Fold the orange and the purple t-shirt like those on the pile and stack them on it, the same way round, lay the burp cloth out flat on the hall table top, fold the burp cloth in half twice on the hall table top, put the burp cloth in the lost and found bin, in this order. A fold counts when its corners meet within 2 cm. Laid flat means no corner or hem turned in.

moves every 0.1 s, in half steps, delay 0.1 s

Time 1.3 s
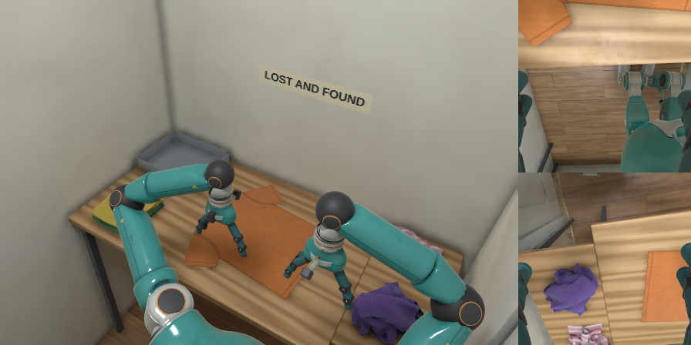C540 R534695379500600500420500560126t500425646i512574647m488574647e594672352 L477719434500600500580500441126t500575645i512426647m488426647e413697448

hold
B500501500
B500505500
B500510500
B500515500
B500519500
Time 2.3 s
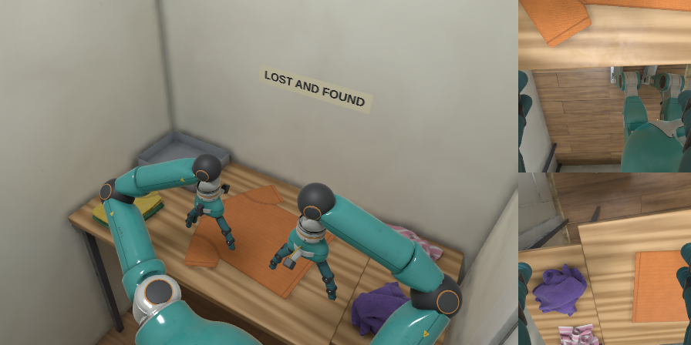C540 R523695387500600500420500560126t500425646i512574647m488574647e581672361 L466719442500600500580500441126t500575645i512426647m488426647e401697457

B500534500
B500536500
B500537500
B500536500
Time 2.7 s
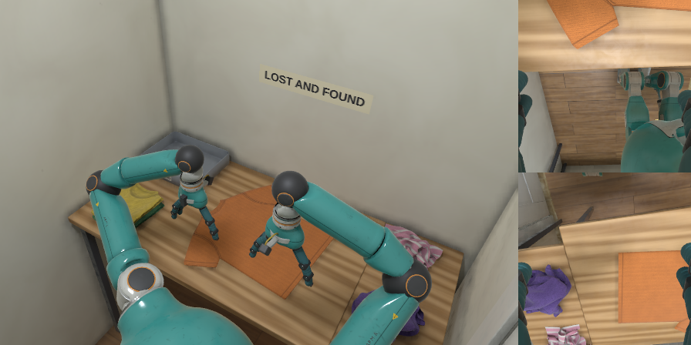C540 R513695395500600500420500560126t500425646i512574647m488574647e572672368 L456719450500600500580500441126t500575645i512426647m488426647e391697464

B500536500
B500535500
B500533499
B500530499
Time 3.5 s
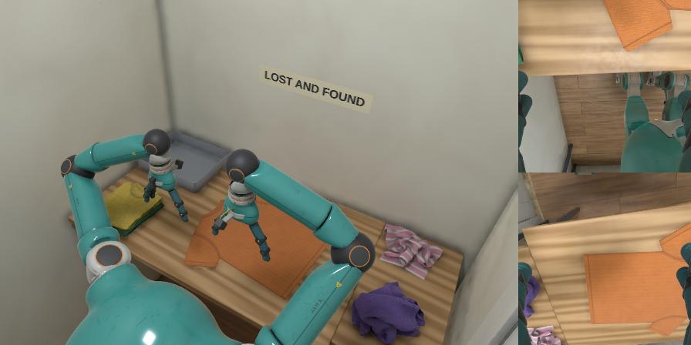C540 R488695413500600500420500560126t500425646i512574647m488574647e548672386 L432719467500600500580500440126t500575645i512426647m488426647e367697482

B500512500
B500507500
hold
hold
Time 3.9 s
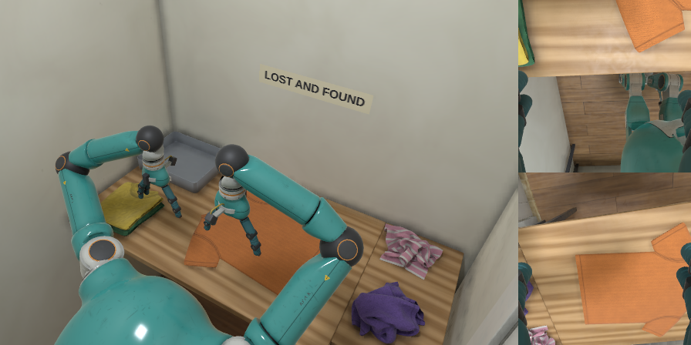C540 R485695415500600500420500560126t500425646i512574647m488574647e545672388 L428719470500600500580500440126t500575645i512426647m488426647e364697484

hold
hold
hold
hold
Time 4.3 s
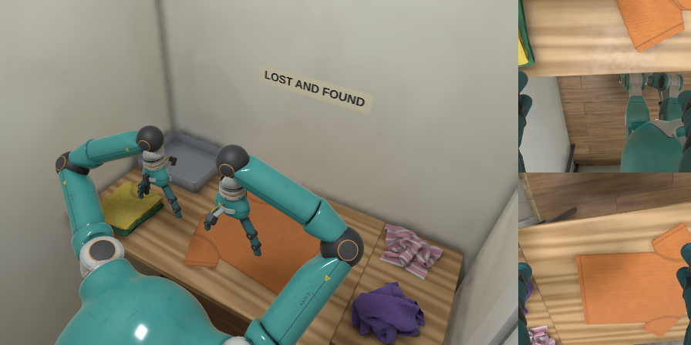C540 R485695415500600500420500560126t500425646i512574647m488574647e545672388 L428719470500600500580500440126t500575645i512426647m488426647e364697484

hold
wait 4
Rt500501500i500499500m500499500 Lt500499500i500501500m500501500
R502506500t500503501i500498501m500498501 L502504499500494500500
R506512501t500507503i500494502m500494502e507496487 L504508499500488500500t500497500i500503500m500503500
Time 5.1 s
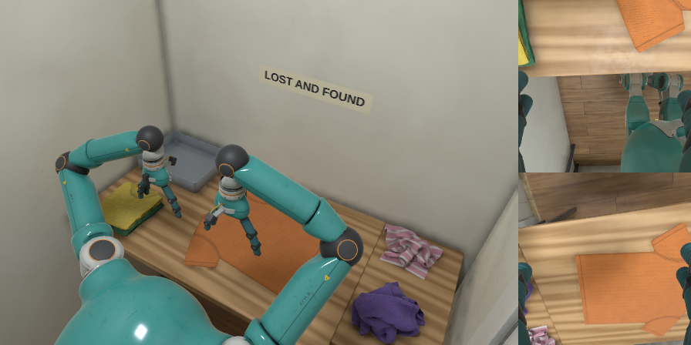C540 R485696415500600500420500560126t500426646i512573647m488573647e545673388 L428719470500600500581500442126t500574646i512427647m488427647e364697484

R511518505t500503501i500498501m500498501e514494477 L509512498500484500500t500494502i500505501m500505501
R517524506t500510503i500493502m500493502e516498477 L512514495500478500500t500497500i500503500m500503500
R520530509t500500498i500499499m500499499e518508484 L514518495500470500500t500495501i500504501m500504501
R520534511t500499497i500499498m500499498 L515520495500466500500t500485503i500511503m500511503
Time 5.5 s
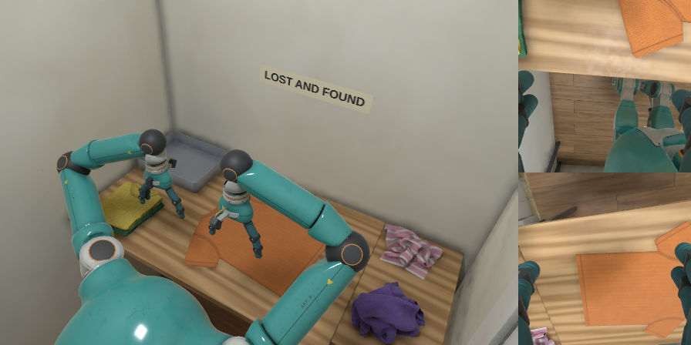C540 R489701417500600500420500560116t500434648i512567649m488567649e548673384 L431723469500600500590500457121t500569646i512431647m488431647e365697485

R520536509t500498497i500500498m500500498 L517522496500468500500t500498499i500503499m500503499
R520536509t500502499i500498499m500498499e519514488 L517524496500466500500t500501498
R521536507t500504500i500496500m500496500e518512486 L517524496500466500500t500503497i500499498m500499498
R519534507t500505500i500496500m500496500 L515522495500466500500t500499499i500503499m500503499
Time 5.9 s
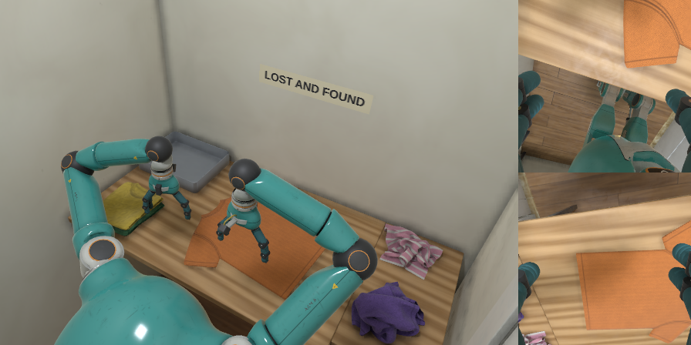C540 R493708418500600500420500560115t500433646i512566647m488566647e552676383 L434727468500600500598500478112t500565646i512436647m488436647e367698486

R519534509i500496500m500496500 L515520495500466500500t500496500i500504500m500504500
R519534509i500496500m500496500 L515520495500466500500t500495500i500505500m500505500
R520534509t500502500i500496500m500496500 L515522495500466500500i500505500m500505500
R521534507t500506500i500496500m500496500 L516524494500466498500i500505500m500505500
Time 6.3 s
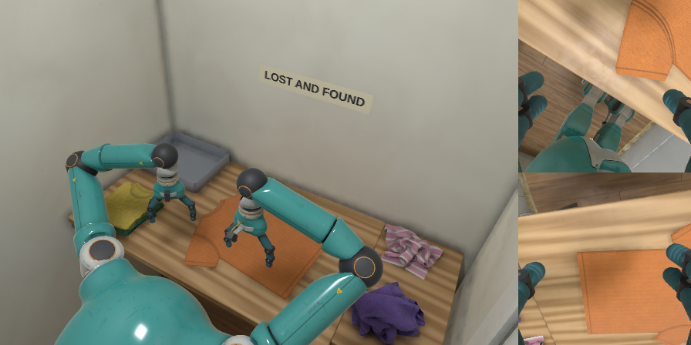C540 R497716420500600500420500560105t500438646i512560647m488560647e556681381 L438732467499600500600501507101t500560646i512442647m488442647e371699488

R521536507t500506500i500496500m500496500 L518524494500466498500t500498500i500505500m500505500
R521538507t500506500i500496500m500496500 L517522496500468500500t500494500i500505500m500505500
R520538509t500507500i500496500m500496500 L515520495500468500500t500497500i500505500m500505500
R520538509t500505500i500492500m500492500 L516520494500466500500t500494500i500505500m500505500
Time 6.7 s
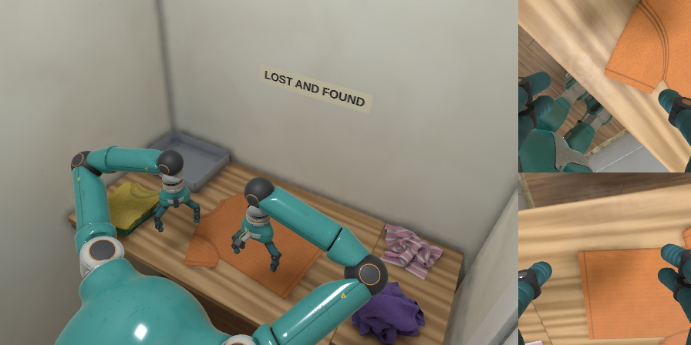C540 R501723422500600500420500560094t500444646i512556647m488556647e559686380 L442737466500600500596500529092t500556646i512447647m488447647e373700489

R519536507t500506500i500496500m500496500 L516520494500466500500t500495500i500505500m500505500
R517536506t500507500i500496500m500496500e513516489 L515522495500466500500t500494500i500505500m500505500e513500505
R517534508i500496500m500496500 L517522496500466500500t500493500i500505500m500505500e516498504
R519534509t500506500i500492500m500492500 L517522496500466500500i500505500m500505500
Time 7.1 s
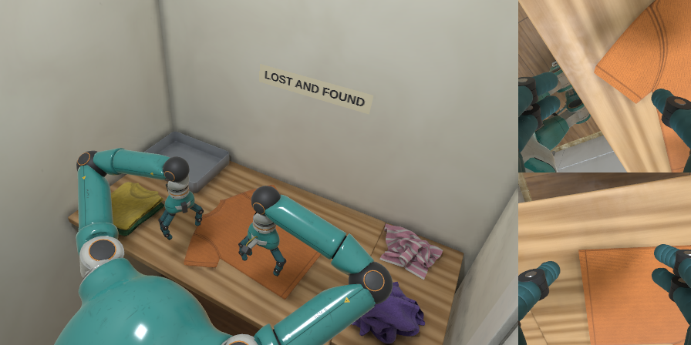C540 R506732424500600500420500560079t500453646i512550647m488550647e563691378 L446742465499600500583500556079t500549646i512453647m488453647e377700490

R523536508t500501500i500496500m500496500 L517522496500466500500t500493500i500505500m500505500
R523536508t500510499i500489499m500489499 L518522494500466498500i500505500m500505500
R523536508t500501500i500495500m500495500 L516522494500466500500t500494500i500505500m500505500
R519536507t500504500i500495500m500495500 L515520495500466500500i500505500m500505500
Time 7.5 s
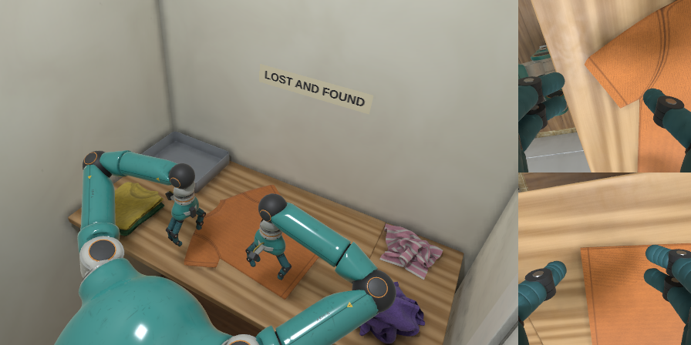C540 R511740425500600500420500560063t500460645i512540646m488540646e565696376 L449747464499600500565500576066t500542646i512459646m488459646e381702492

R519534507i500499500m500499500 L517520496500466500500t500496500i500505500m500505500
R520532509t500509499i500494499m500494499 L515522495500468500500t500495500i500505500m500505500
R520534509t500503500i500497500m500497500 L515522495500468500500t500495500i500505500m500505500
R520536509t500505500i500495500m500495500 L515520495500466500500t500495500i500505500m500505500
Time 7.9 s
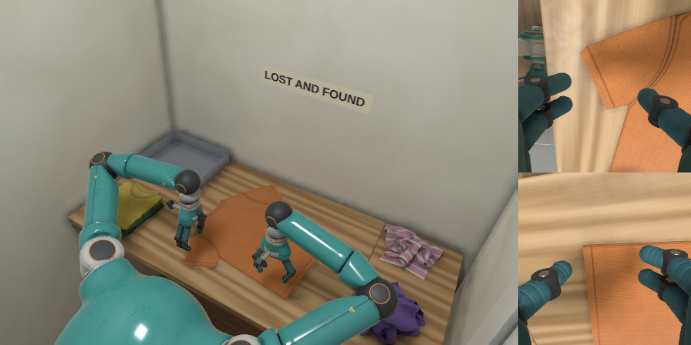C540 R515748427500600500420500560055t500465645i512536646m488536646e567701375 L453752463499600500544500590055t500536646i512465647m488465647e385703493

R521536507t500504501i500495501m500495501e506514491 L517520496500466498500t500495500i500505500m500505500
R519534507t500505500e507510489 L517522496500466498500t500495500i500505500m500505500
R517530508t500505500i500495500m500495500 L514520495500470500500t500495500i500505500m500505500
R515528508t500505500i500495500m500495500 L510516494500474500500t500495499i500504499m500504499
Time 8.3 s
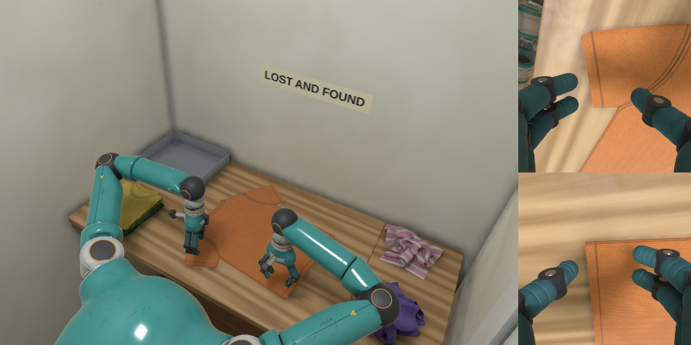C540 R519755429500600500420500560045t500469645i512531647m488531647e569704373 L457756462499600500520500598043t500531646i512470647m488470647e389705494

R511522505t500502500i500498500m500498500 L507512496500480500500t500485496i500511498m500511498
R507516504t500510497i500492498m500492498 L506508499500488500500t500496499i500503500m500503500
R505506503t500501500i500497500m500497500 L504504501500494500500t500489497i500509498m500509498
Rt500507499i500495499m500495499 Lt500506502i500497501m500497501
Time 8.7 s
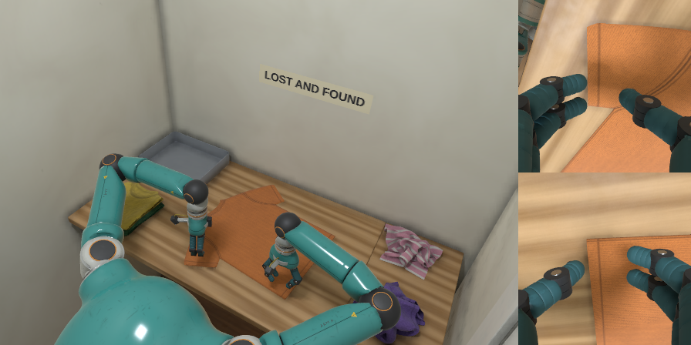C540 R521759430500600500420500560032t500476644i512525646m488525646e569706372 L458758462499600500509500600027t500521643i512477646m488477646e391706494

R500500500t500497502i500501501m500501501
Rt500497501
hold
hold
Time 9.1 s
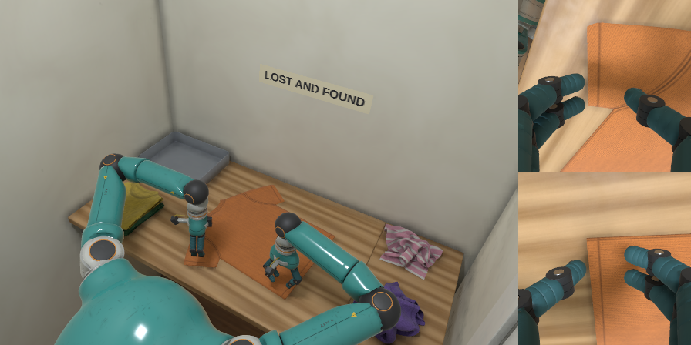C540 R521759430500600500420500560035t500474646i512526647m488526647e569706372 L458758462499600500509500600035t500527645i512474646m488474646e391706494

R500506500 L500506500
R500512500 L501512502
R500518500 L501518502
R500524500 L500524502
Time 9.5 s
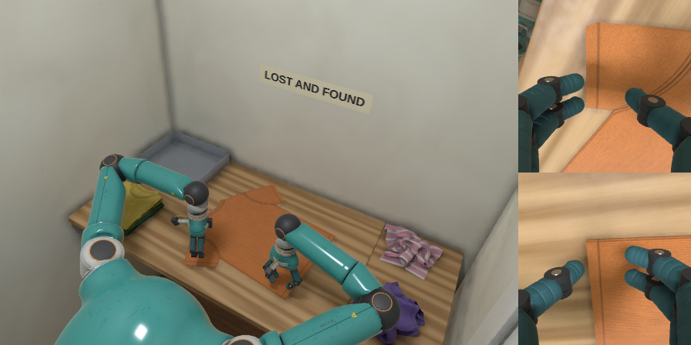C540 R521761430500600500420500560035t500473646i512526647m488526647e569707372 L458761462499600500509500600036t500527645i512474646m488474646e391707495

R498530501 L500530500e498506501
R495532503 L500534500
R497532503 L500532502
R497532503 L498528501
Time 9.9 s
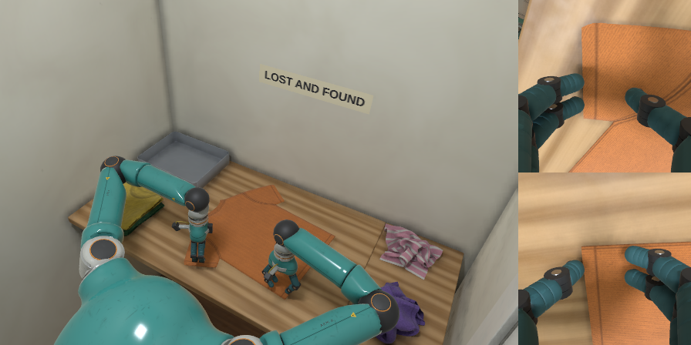C540 R521768430500600500420500560035t500473646i512526647m488526647e569711373 L458768462499600500509500600036t500527645i512474646m488474646e391710495

R499524504 L498522501
R500514502 L500516500
R500506500 L500508500
R500502500
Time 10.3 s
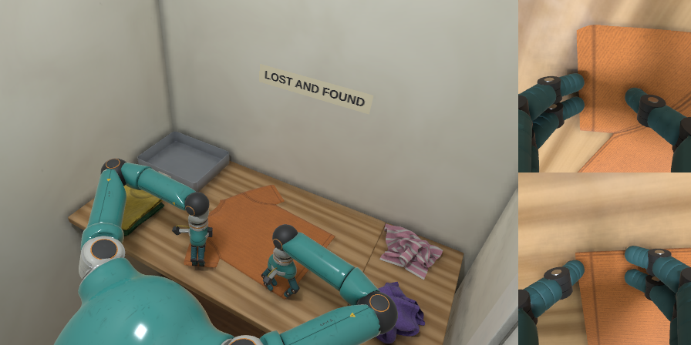C540 R521772431500600500420500560035t500473646i512526647m488526647e570713374 L458771462499600500509500600036t500527645i512474646m488474646e391712495

hold
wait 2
R500504500 L500502500
R500506500 L500506500
R500506500 L500506500
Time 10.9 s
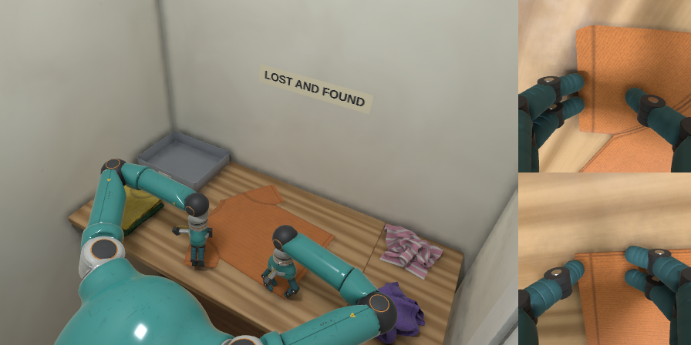C540 R521772431500600500420500560035t500473646i512526647m488526647e569713374 L458771462499600500509500600036t500527645i512474646m488474646e390712495

R500506500 L500506500
R500506500 L500506500
R500506500 L500506500
R500506500 L500504500
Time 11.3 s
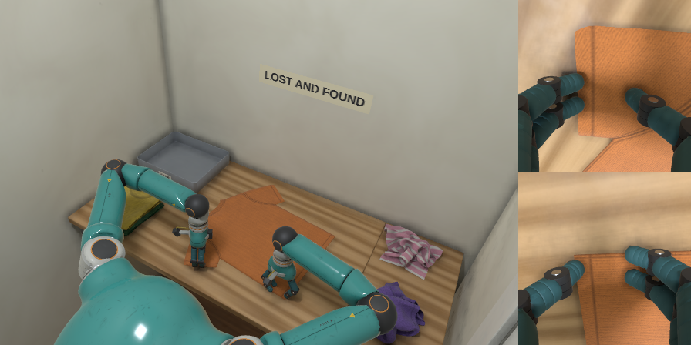C540 R521773431500600500420500560035t500473646i512526647m488526647e570714374 L458773462499600500509500600036t500527645i512474646m488474646e390712495

R500508500 L500506500
R500506500
Rm500501500
hold
Ri500501500 Li500499501m500499501
hold
Rt500499500
Rt500500499
Rt500507498i500495499m500496499 L500506502t500492498i500506499m500506499
R498506501t500515496i500488497m500489498 L501506504t500483495i500512497m500512497
R497506503t500524491i500481494m500482495 L501504506t500474489i500520493m500520493
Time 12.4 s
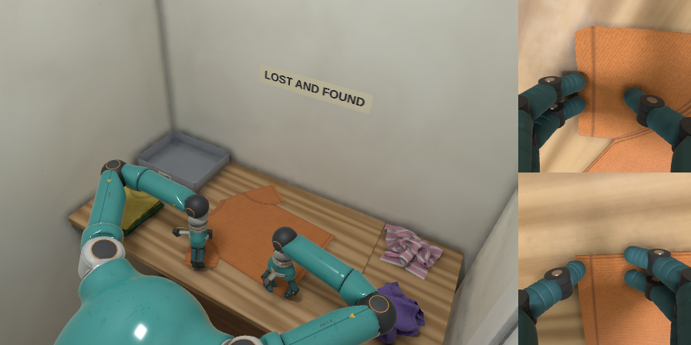C540 R520774431500600500420500560025t500480643i512521646m488522645e569714374 L458773463499600500509500600024t500520644i512479645m488479645e390713495

R497504503t500526488i500478492m500478493 L501504506t500474488i500522492m500522492
R498504501t500519491i500483494m500482494 Lt500484493i500516495m500516495
R496502501t500509498i500490498m500489497 L499502504t500493499i500508499m500508499
R495504503t500504501i500498502m500492499 L501504504t500496500i500506499m500506499
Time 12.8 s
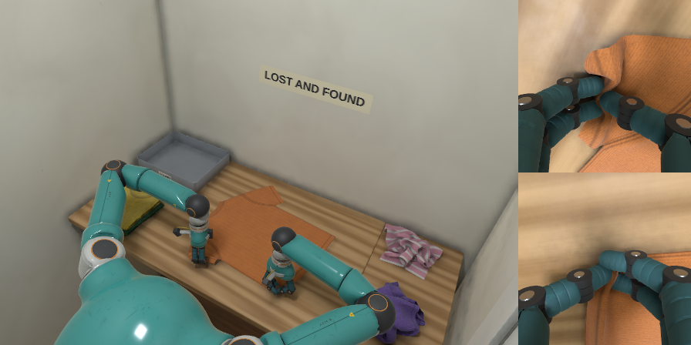C540 R520775431500600500420500560000t500497638i512502640m488510643e569714375 L458774464499600500510500600000t500505639i512491643m488492643e390713495

R495506503t500502501i500502502m500493499 L501506504i500506499m500506499
R497506503t500501501i500502502m500494499 L501506506t500496500i500505499m500505499
R497506503t500501502i500502502m500495500 Lt500494498i500507498m500506498
R495506503t500501501 L501506506t500491496i500510496m500510496
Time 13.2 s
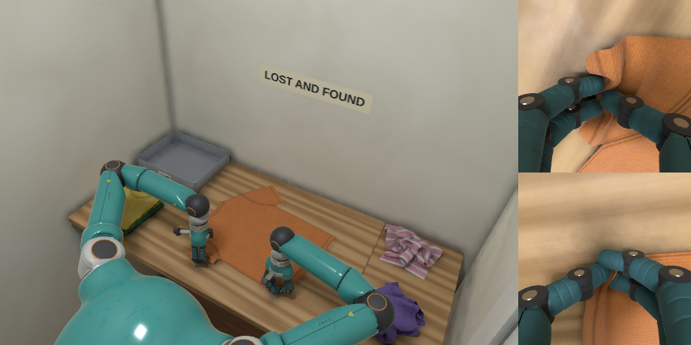C540 R519774432500600500420500560000t500496641i512504643m488509644e569714376 L458774464500600500510500600000t500505641i512491644m488492644e390713495

R495506503t500505499i500498500m500493499 L500506508t500488494i500513495m500512495
R497508503t500510495i500493497m500490496 L500506508t500483491i500517493m500516493
R497508503t500513493i500491496m500488495 L501506506t500482489i500517492m500517492
R495506505t500520488i500487493m500482491 L501506506t500482489i500518492m500518492
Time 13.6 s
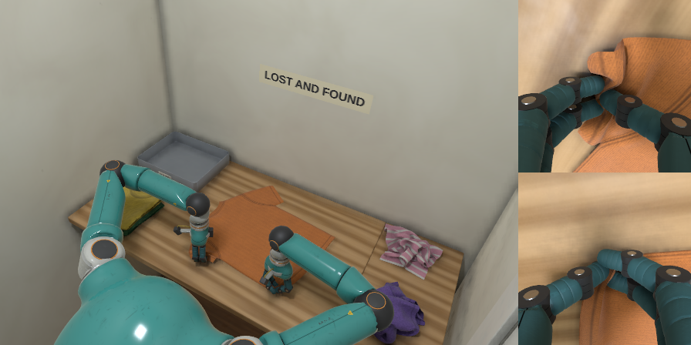C540 R518774432500600500420500560000t500496641i512500642m488508644e568715377 L458774465500600500510500600000t500504641i512492644m488492644e389713495

Rt500520488m500481491 L500506508t500481489
Rt500520488 L499506506
Rt500520487i500491495m500480491 Li500518491m500518491
Li500519491
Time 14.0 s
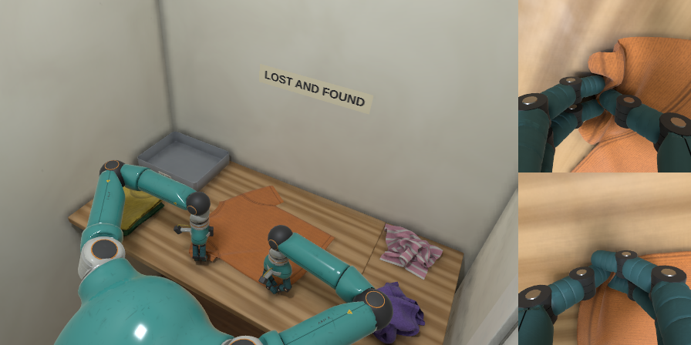C540 R518774433500600500420500560000t500497641i512497641m488508644e568715377 L458773466500600500510500600000t500504641i512492644m488493644e389713495

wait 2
R500502502498500501500 L499500504500502500500m500519491
R499496504497500503500 L501492506500504500500t500480488
R502490507495500503500 L504482509498506501500
R506482508495500503500 L509472513498508501500i500519490
R508480510493500504500 L513466515498510501500m500519490
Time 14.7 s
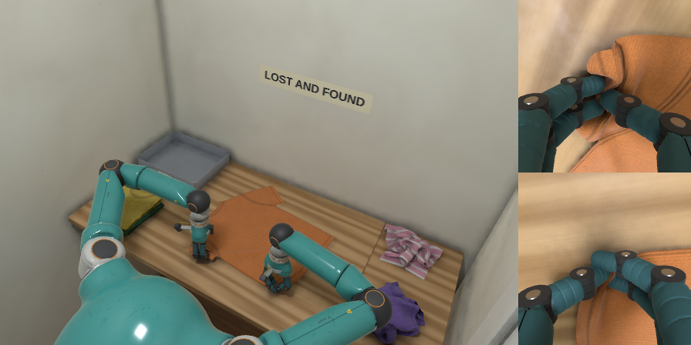C540 R518773434498600498420500560000t500497641i512497641m488508645e568714378 L459771467499600499513501599000t500505641i512493645m488493645e389712495

R507480512493500504500 L513464515498514501500
R509482514493500504500 L514468520498516501500
R511484515492500506500t500521487 L515468524496516501500
R513486515492500506500 L519470525495518503500
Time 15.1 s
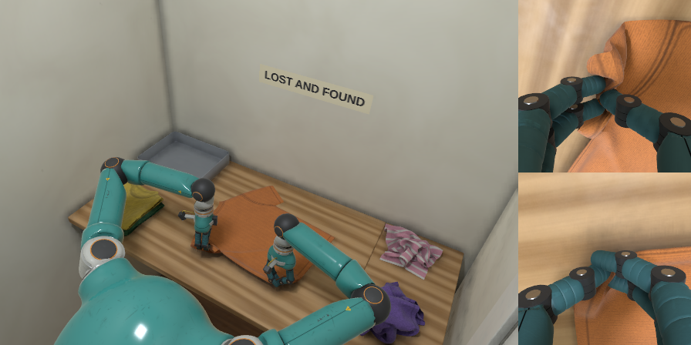C540 R520768436495600492420500560000t500497641i512497641m488508645e567713380 L462763471498600497524503597000t500505641i512493645m488493645e391709495

R513486515492500506500 L520472527495518503500
R512486517492500506500m500479490 L522476530495518503500
R512486517493500504500i500490495 L521478532495518503500
R512488519493500504500 L519482533493518502500
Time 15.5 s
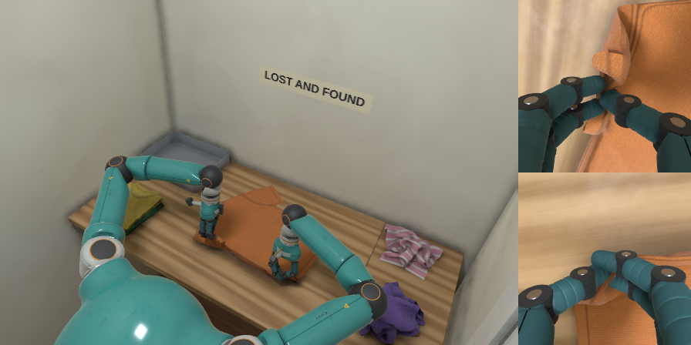C540 R523765440489598486420500560000t500497642i512497641m488509645e565713383 L466757477495600493537508593000t500505641i512493645m488493645e397709495

R513492522493500504500 L519486533494518501500
R515496522493500504500i500490494 L521490534496520501500
R518498521493500504500m500478489 L523492534495520503500
R516500520493500504500 L525498535493520502500
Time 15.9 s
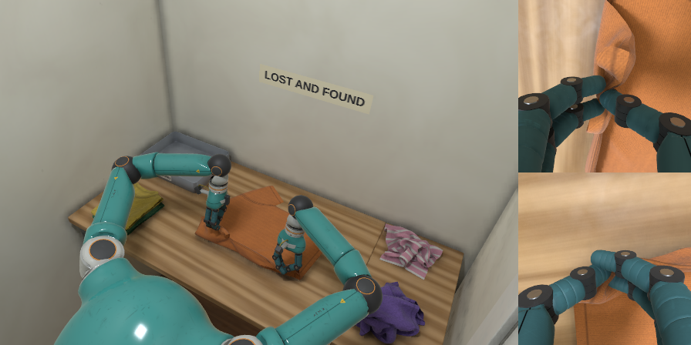C540 R526763444486597481420500560000t500497642i512497641m488509645e563713387 L471754485492599489550513586000t500505641i512493645m488493645e402709496

R514502520493500504500 L523502532494522501500
R514504520493500504500 L521506532494522501500e527494498
R512506517493498504500 L521508532494520501500e525484498
R513506515495500505500 L520510529494520501500
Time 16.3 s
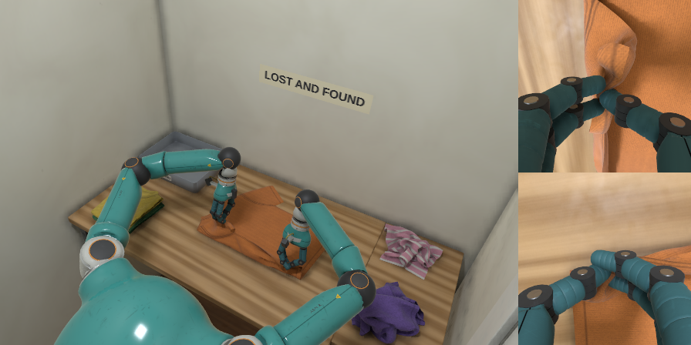C540 R529764448482595475420501560000t500497642i512497641m488509645e560715392 L476755492489598485563519576000t500505641i512493645m488493645e409708495

R515506516495500505500 L518512527494520499500
R511508515493500504500e486496517 L517516525494518501500
R507506512495500503500e488492516 L515516522494516501500e527500498
R506504510498500501500e491490510 L513512515496512499500e522494495
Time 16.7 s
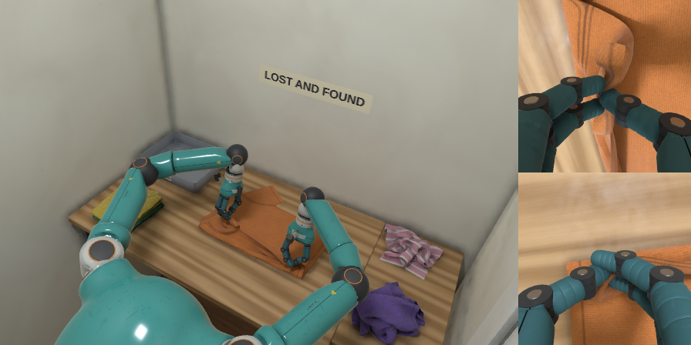C540 R531765452478593470420500560000t500497642i512497641m488508645e558714396 L480758497486597482573523565000t500504641i512493645m488493645e415709494

R505504505498500501500e492492508 L510506509498508500500e513494499
R501502502e497496503 Le508494500
Re500500502 L500504502500502500500
L500500502
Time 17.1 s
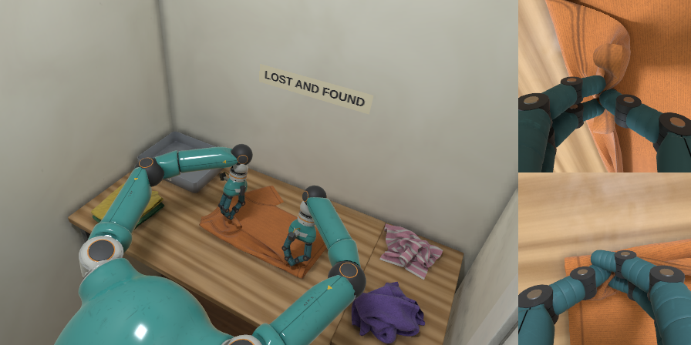C540 R532766452477592469420500560000t500497642i512497641m488508645e557714397 L481759499485597481576524560000t500504641i512493645m488493645e417708494

hold
hold
hold
hold
